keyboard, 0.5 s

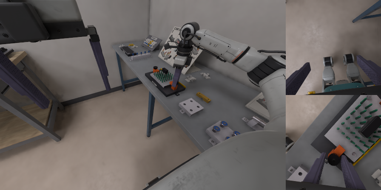R 196 334 470, 1 100 0, 49 0 87, 42. L -159 155 175, 0 100 0, 90 0 44, 128. Base. Head -26 43. Camera 403, 0 68 73, 100 0 0

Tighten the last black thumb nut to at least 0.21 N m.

R> q46
